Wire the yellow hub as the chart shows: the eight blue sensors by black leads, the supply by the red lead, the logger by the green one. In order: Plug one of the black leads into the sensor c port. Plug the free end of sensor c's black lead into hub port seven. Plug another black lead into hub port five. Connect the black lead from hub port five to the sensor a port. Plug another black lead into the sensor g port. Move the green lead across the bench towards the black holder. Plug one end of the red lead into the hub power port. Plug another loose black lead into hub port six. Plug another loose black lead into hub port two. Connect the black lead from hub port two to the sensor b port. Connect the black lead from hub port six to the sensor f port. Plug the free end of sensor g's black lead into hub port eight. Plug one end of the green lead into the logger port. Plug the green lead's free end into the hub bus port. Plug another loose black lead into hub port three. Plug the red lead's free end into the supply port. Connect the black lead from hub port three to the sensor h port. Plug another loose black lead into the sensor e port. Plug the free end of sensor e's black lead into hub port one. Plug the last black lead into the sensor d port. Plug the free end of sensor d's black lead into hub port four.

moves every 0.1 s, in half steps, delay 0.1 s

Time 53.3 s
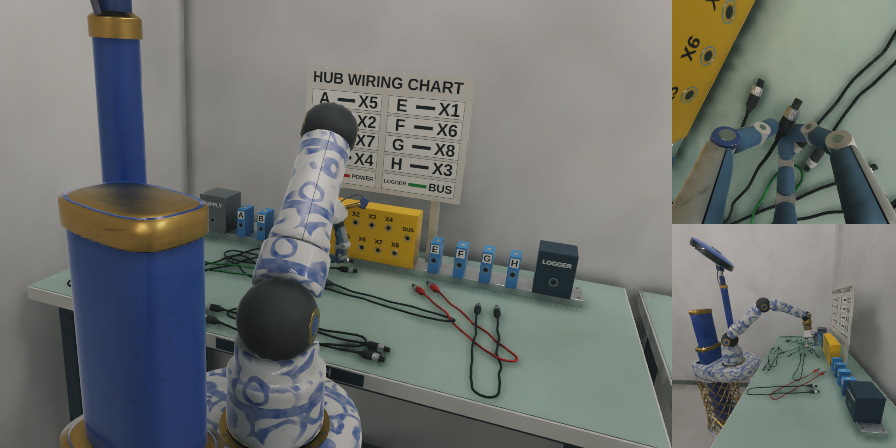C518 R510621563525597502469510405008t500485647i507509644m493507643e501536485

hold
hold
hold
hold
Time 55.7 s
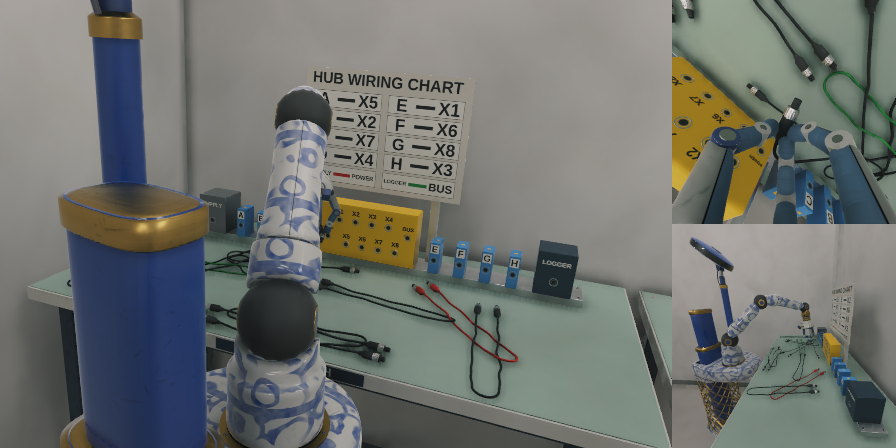C518 R499606568522597511404519522007t500485647i507509644m494507643e490531482

R468490514521578513500
R468492512521576515500
R468496514521576515500
R468496514521576515500
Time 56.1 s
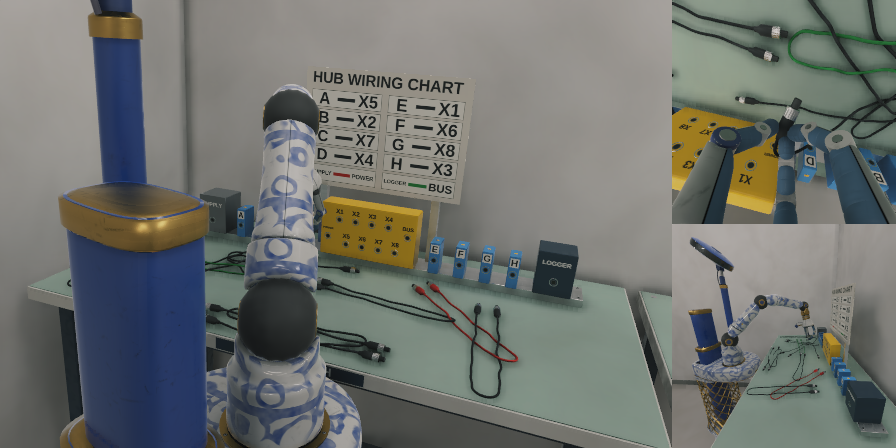C518 R492604571520597515430504571007t500485647i507509644m494507643e485532482

R468498514521578515500
R468498514521578516500
R468500514519576517500
R466502514519576517500
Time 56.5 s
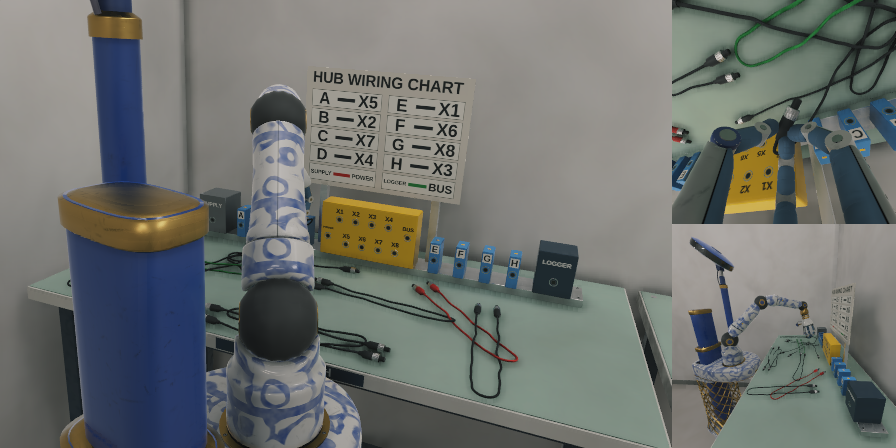C518 R484603575519596519486483598007t500485647i507509644m494507643e479533483

R468504514519576517500
R470506514520576519500
R470508516520576521500
R470510516520578521500
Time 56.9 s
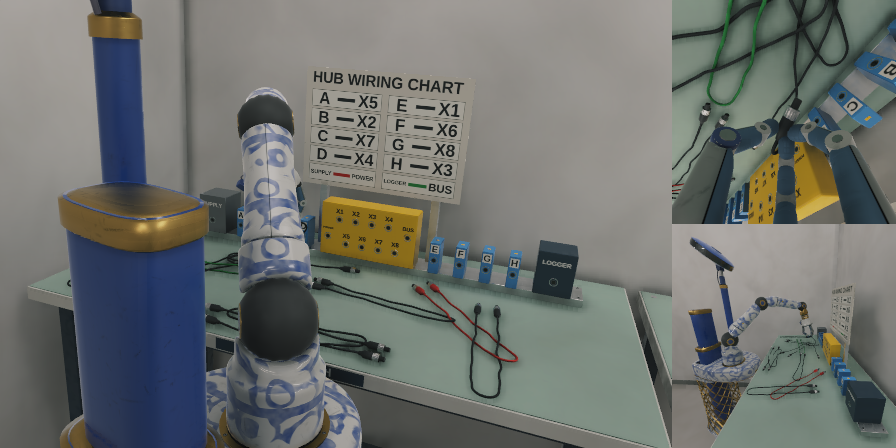C518 R478604578517596522535473590007t500485647i507509644m494507643e475534484

R472514515518576521500
R475518517518576521500
R477520516518574521500
R479524516518574523500
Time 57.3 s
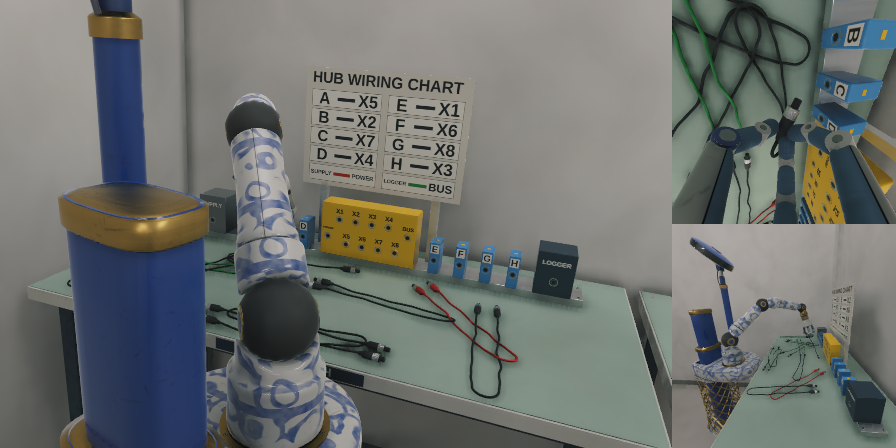C518 R472607581516595526581472552007t500485647i507509644m494507643e469537485

R482526515517574525500
R486530515517576525500
R490530514517576525500
R492532512516572523500
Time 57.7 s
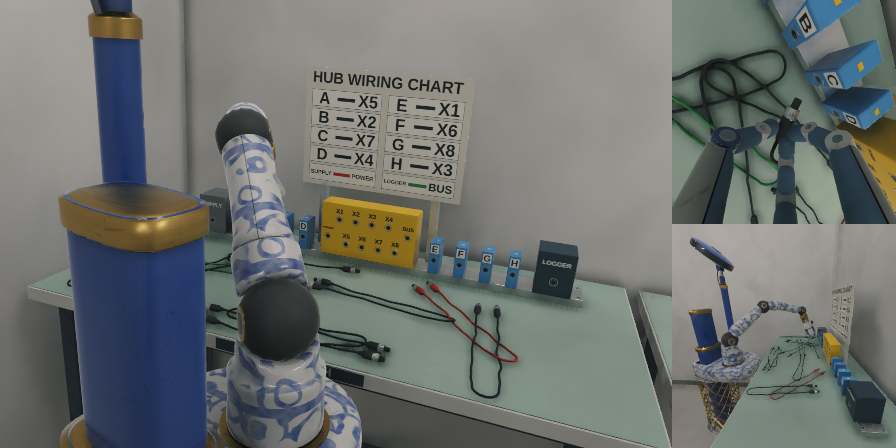C518 R469613585514594530599485499007t500485647i507509644m495507643e465541486

R498534511512558520500
R498534511509542515500
R500532510505522507500
R501528508
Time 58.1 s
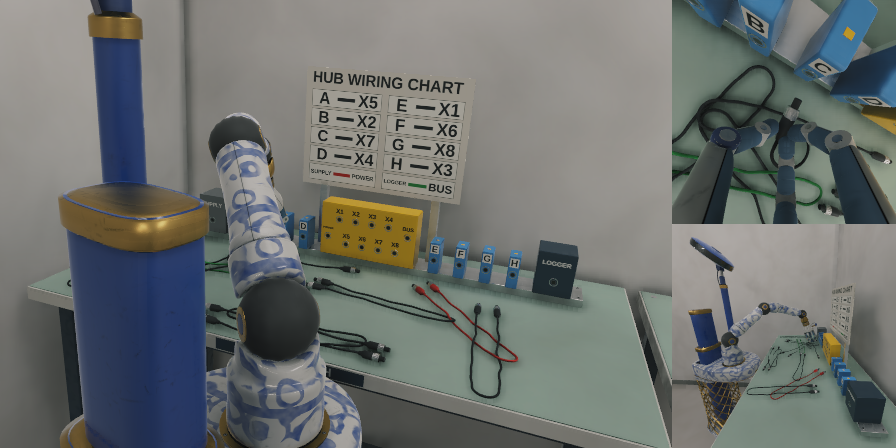C518 R468620587514594532592500462007t500485647i507509644m495507643e462544488

R503516506t500516492i489489492m508492494
Rt500513494i492491495m505493496
hold
hold
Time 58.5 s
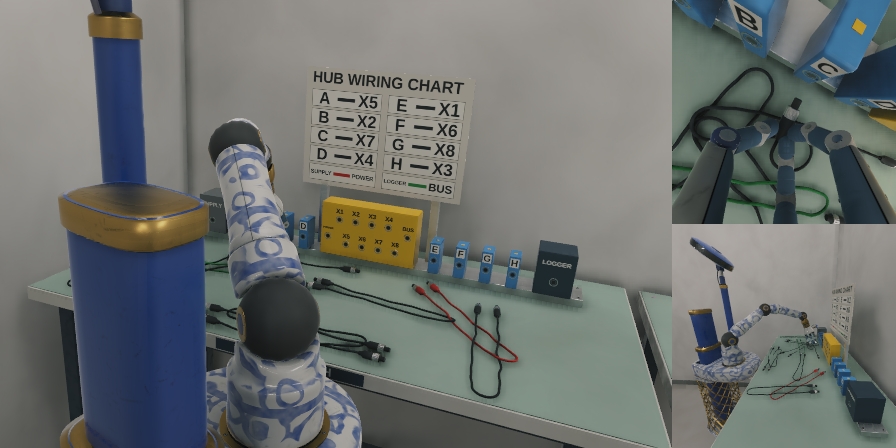C518 R468623588514594532592500461008t500485647i507509644m494507643e462547489

R500500500m506493496
hold
hold
hold
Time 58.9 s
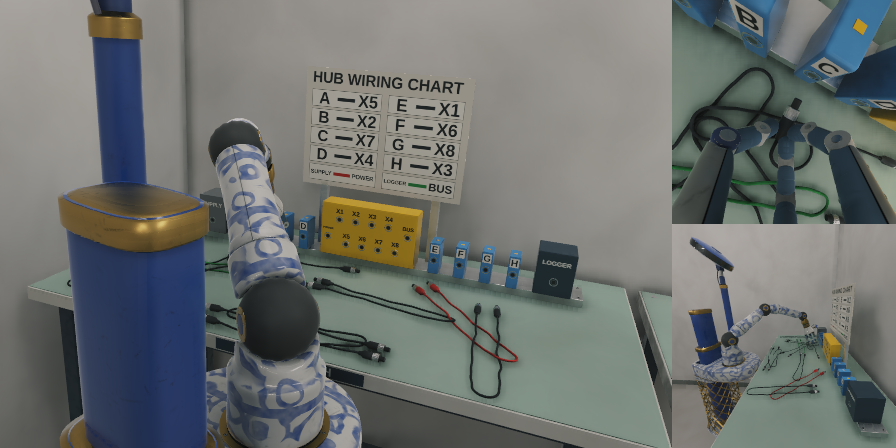C518 R468623588514594532592500461008t500485647i507509645m494507643e462546489

hold
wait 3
R502494510496500503500
R505488517492502503500
R508486523491502504500
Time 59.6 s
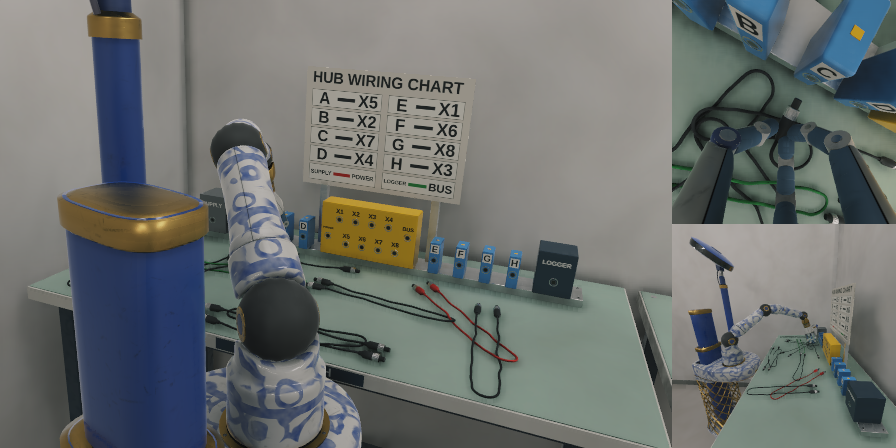C518 R468622590513595530592500460008t500485647i507509645m494507643e463549492

R510486521491502506500
R509490517t500515493i491490493m508493495
R506496513t500514493i492490494m507493495
R503500508500500500500
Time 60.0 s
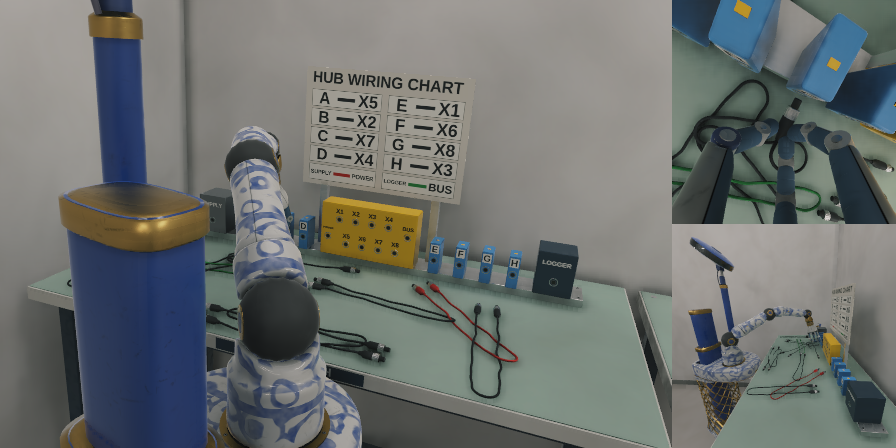C518 R470620593511596525592500460008t500485647i507509645m494507643e467555496

R503500508
R503500506
R503498506
R503498504
